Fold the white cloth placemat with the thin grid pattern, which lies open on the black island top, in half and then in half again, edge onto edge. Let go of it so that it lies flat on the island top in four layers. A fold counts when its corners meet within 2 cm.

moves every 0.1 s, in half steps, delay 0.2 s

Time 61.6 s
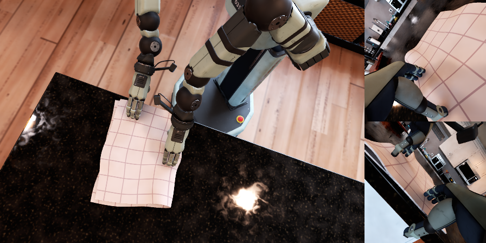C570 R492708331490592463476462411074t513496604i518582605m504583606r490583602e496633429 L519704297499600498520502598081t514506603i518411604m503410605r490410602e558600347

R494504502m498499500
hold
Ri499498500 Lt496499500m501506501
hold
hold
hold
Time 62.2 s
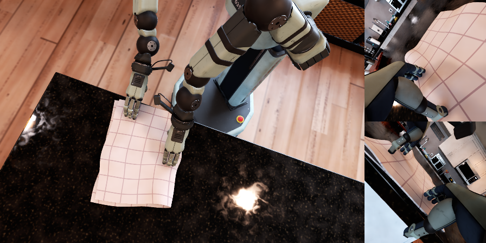C570 R491708332490592463476462411074t513496604i517583606m503583605r490583602e495634430 L519704297499600498519502598081t514506603i518411604m503410605r490410602e558600347

hold
Ri500498500
Lm501506502
hold
hold
hold
Lt496499500
Ri500499500
hold
hold
Lt495499500
Ri501498501m499498501
hold
hold
hold
hold
Rm500497500
Ri500499500
hold
hold
Ri499499500
hold
Lm501506501
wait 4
Rm501497500
hold
Lm502506501
hold
Lt495499500
hold
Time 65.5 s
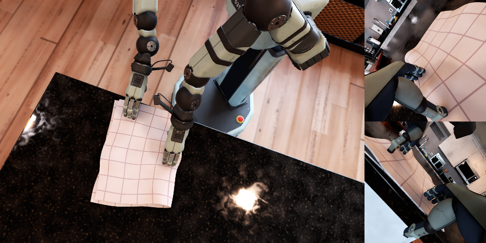C570 R490708332490592463476462411074t513496604i518582605m504583605r490583602e495634430 L519704297499600498519502598081t513506603i518411604m504411605r490410602e558600347

hold
Ri499500500
hold
hold
Ri500499501m500497501 Lm501505502
hold
hold
hold
Ri500499500
Rm499497500 Lm500506501
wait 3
Ri501499500
hold
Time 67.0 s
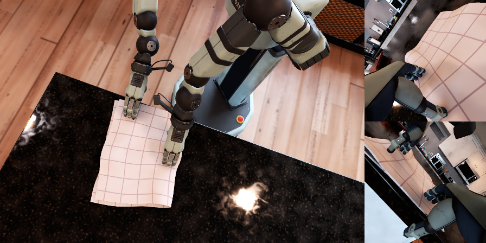C570 R490708332490592463476462411074t513496604i517583605m503583605r490583602e495634430 L519704297499600498519502598081t513506603i518411604m503410605r490410602e558600347

Ri501499499
hold
Lm501505501
Rm500497500
Ri500500501 Lt496499500
hold
Lt497499500
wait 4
Ri499500500
Rm499496500
hold
hold
hold
Rm500497501
hold
Lt498499500
R501498502t500503500i500497500m501496500r500497500
R501484502t500507500i500494500m501493500r500494500
R498468501503498500500t500510500i500491500m500490500r500491500
R489454496504494499500t500510500i500490500m500490500r500490500
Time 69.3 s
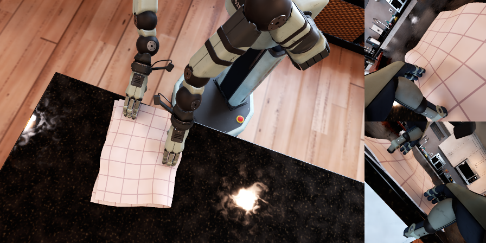C570 R490708332490592463476462411073t513497604i517582605m503582605r490583602e495634430 L519704297499600498519502598081t513506603i518411604m503410605r490410602e558600347

R479452489507488499500i500496500m500498500r500494500 Lt498499501
R467460483510482500500t499500500i501500500m500499500r500499500
R461466479512476499500t500501500i500499500m500498500r500499500
R460470478513474497500t500508500i500495500r500498500 Lm501505502
R465478481514472499500t502523497i500487499m500493499 Lt498499500
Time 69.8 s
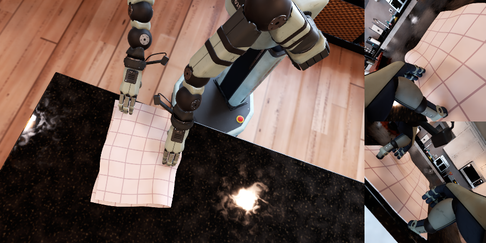C570 R486698330493594467483466407052t513508605i517572605m503573605r490572602e497627431 L519704297499600498520502598081t513506603i518411604m503411605r490410602e558600347

R475492487518472501500t500500499i500499500m500499500
R483506491518472501500t500494500i500502500
R488512491518472501500 Lt498500499m501505501
R489516493518472501500i500502500
R491520495515476503500
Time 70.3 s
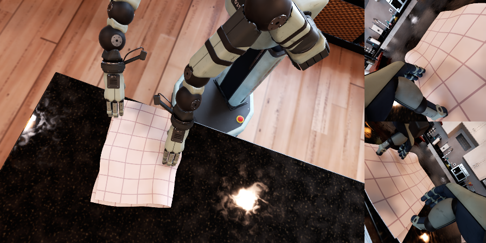C570 R478694326501598480507480402041t513515604i518567605m503569605r490570602e500629422 L519704297499600498519502598081t513506603i518411604m504411606r490410602e558600347

R495524496511484501500
R499524498506492501500
R500520500
R501512502
Lm500504501
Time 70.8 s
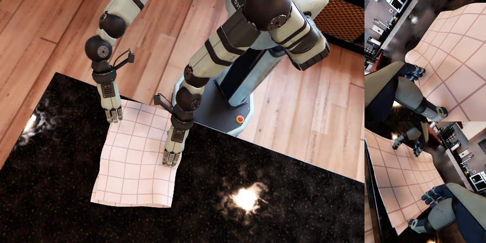C570 R476700325502600492525492403047t513510604i518569605m503569605r490570602e505637411 L519704296499600498520502598081t513507602i518411604m504411605r490410602e558600347

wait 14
Lm500504501
hold
hold
R503502500
R503506500501500502500
R500510500503500500500
R500510500
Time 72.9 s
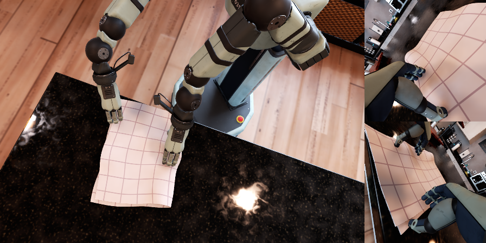C570 R476701326502600492524492403047t513510604i518569605m503569605r490570602e504638411 L519704297499600498520502598081t513507602i518411604m503410605r490410602e558600347

R501510502
R501510502501500502500
hold
hold
Lm500504502
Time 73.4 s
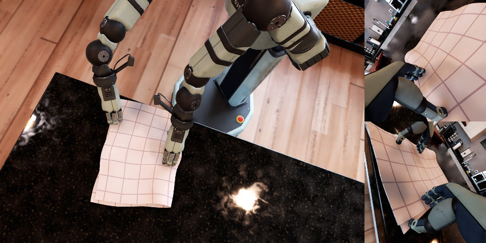C570 R475704325501600493525493403047t513510604i518569605m503569605r490570602e505640410 L519704297499600498520502598081t513506602i518411604m503410605r490410602e558600347

Rt499499500
Rm500499500
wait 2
Rt499498500
R502504499502502499500t499495500i500504500m500503500r500503500 Lm500505501
R500504497502506499500t499490500i500508500m499507500r500506500
R499504496503510500500t499486500i500513500m499512500r500509500
R499504496501512502500t499485499i500512499m499512499 Lt499500501
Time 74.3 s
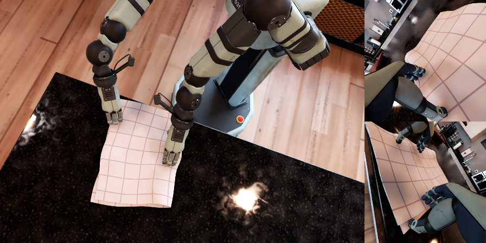C570 R475704325501600494524494403047t513509604i518569605m504569605r490570602e505640410 L519704297499600498520502598081t513506602i518411604m503410606r490410602e558600347

R499504496500512500500t500487499i500508499m500510500
R499504496502510499500t500490498i500502499m500505499
R498504497502510499500t500503501i500497501m501497501r500498500
R498504497500512500500t500518501i500489502m501492500r500496500
R499504498500510500500t500504500i500497500m500497500r500501500
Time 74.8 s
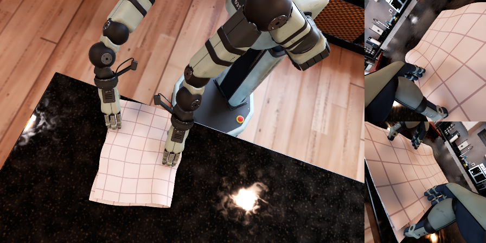C570 R475704323501600495515495401076t513496604i518584605m503584605r490579602e506640409 L519704296499600498520502598081t513507603i518411604m503411605r490410602e558600347

R500504500t500508501i500495500m500498500r500499500 Lm500504501
Rt501518499i499488500m500495500r500497500
Rt501521499i499486500m500493500r500495500
Rt501513499i500492500m500495500r500495500
Rt501507498i500493499m500493500r500494500
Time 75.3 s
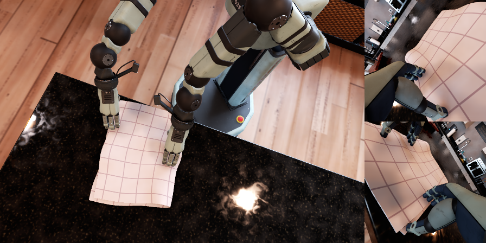C570 R474704323501600495509495401058t512505605i518575606m504578605r490577602e507639409 L519704296499600499520502598081t513507603i518411604m503411605r490410602e558600346

Ri500492499m500492500r500492500
Rt500500499i500494500r500490500 Lm500503501
R501504502t500499500i500496500m500495500r500491500
Rm500496500r500493500 Lt498499500
Rt500498501
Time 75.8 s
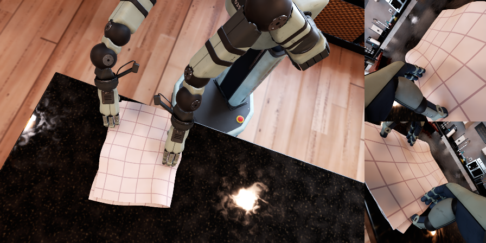C570 R474704323501600495509495401034t513520603i517564605m504568605r490566602e507639409 L519704296499600499520502598081t513507603i518411604m503411605r490410602e558600347

hold
Rr500499500
Rr500499500
Rm500497500
Rt500499500r500499500
hold
hold
hold
hold
hold
Lt499500500
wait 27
R502504509498500501500
R504502515497500500500
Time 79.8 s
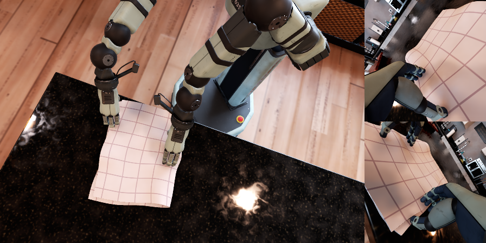C570 R474704322501600495509495401035t513517604i517563605m504565605r490558602e507639408 L519704297499600498520502598081t513506603i518411604m503410605r490410602e558600347

R505502516
R505502516
R503502518500500500500 Lm500503501
R503502518
R504502515
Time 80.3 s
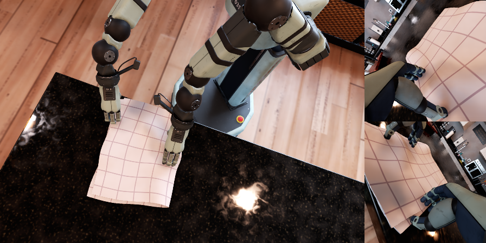C570 R475704325501600493509493401034t513517604i517563605m503565606r490558602e504636412 L519704297499600498520502598081t513507603i518411604m503410605r490410602e558600347

R503502513
R503502513
R501502512
R501502507 Lm499503501
hold
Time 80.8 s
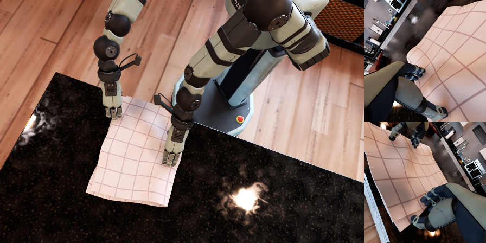C570 R476704329501600493509493401034t513518604i517563605m503565606r490558602e503634416 L519704297499600498520502598081t513507603i518411604m504410605r490410602e558600347

hold
hold
hold
hold
hold
Lt500499500
hold
hold
Lm499503501
hold
Lt501500500
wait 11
Lt501500500
hold
hold
hold
Lt502499500
hold
hold
hold
hold
hold
hold
hold
Lm499504502
hold
Lt502500501
hold
hold
Lm499504501
hold
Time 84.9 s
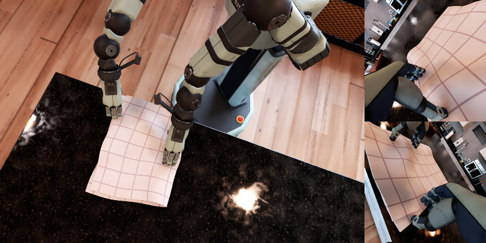C570 R476704329501600493509493401034t513518604i517563605m504565606r490558602e502633416 L519704297499600498520502598081t513507603i518411604m503411606r490410602e558600347

Lt501499500
hold
Lm499503500
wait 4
Lm498504502
hold
hold
hold
Lm499504501
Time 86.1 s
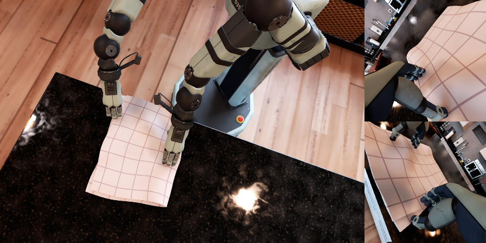C570 R476704329501600493509493401034t513518604i517563605m504565606r490558602e502633416 L519704297499600498520502598081t513507603i518411604m503410605r490410602e558600347

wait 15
Lm500504502
hold
hold
hold
Lm499504501
hold
hold
hold
hold
hold
hold
hold
Lm499504501
hold
hold
hold
Lm498504501
hold
hold
hold
hold
hold
hold
hold
Lm499504501
hold
hold
hold
hold
hold
R501488502
R501476502
R500478500t499497500i500502500m500500499r500507500
Rt500494500i500505500m500504500r500511500
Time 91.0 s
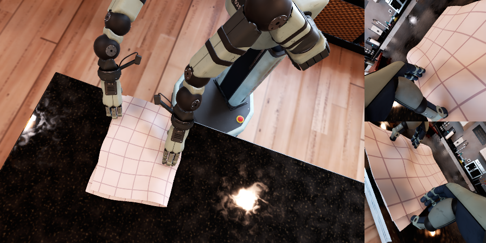C570 R476703329501600493509493401034t513517604i517562605m504564606r490558602e502633417 L519704297499600498520502598081t513507603i518411604m503410605r490410602e558600347

Rt500491500i500509500m500508500r500511500 Lt502500500
Rt500489500i500511500m500510500r500512500
Rt500489500i500511500m500511500r500512500
Rt500491500i500508500m500509500 Lm500504501
hold
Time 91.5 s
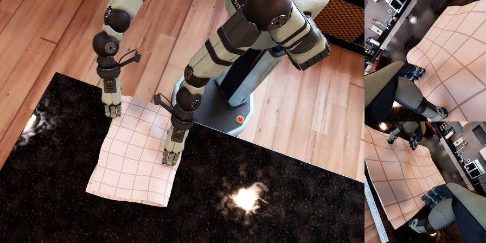C570 R476700329501600493509493401050t513508604i517571605m503570605r490570602e503631417 L519704297499600498520502598081t513507602i518411604m503410605r490410602e558600347

R504500499
Rr500501500
hold
hold
hold
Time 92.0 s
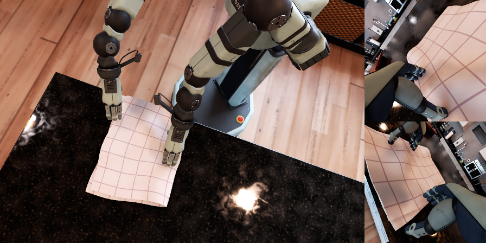C570 R476701329501600493509493401067t513499604i517579605m503579605r490579602e503631417 L519704297499600498520502598081t513507602i518411604m504410605r490410602e558600347

R519492505504512499500t500498500i500502500m500502500r500502500
R540484512510524500500t500496500i500504500m500504500r500504500e507460512
R551480514510530500500i500504500
R552482515512530499500 Lm499504502
R549484515512530499500
R550488512512528499500
